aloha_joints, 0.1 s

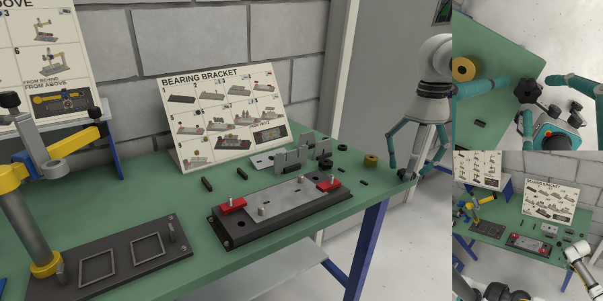R joints 80 87 -79 130 86 -88 -134, 426 -422 848, 0 0 -100, -100 5 0, 58, tips 0 -36 200, 30 18 199, -31 18 199. Torso joints 280. Base. Camera 142 244 1225, 80 -39 -46, -47 -88 -6
[1.396, 1.526, -1.374, 2.274, 1.507, -1.529, -2.339, 0.33, 0.000, -0.036, 0.200, 0.030, 0.018, 0.199, -0.031, 0.018, 0.199, 0.280, 0.000, 0.000, 0.000]

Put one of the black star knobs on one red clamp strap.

[1.385, 1.526, -1.382, 2.275, 1.495, -1.515, -2.337, 0.34, 0.000, -0.036, 0.200, 0.031, 0.018, 0.199, -0.031, 0.018, 0.199, 0.280, 0.000, 0.000, 0.000]
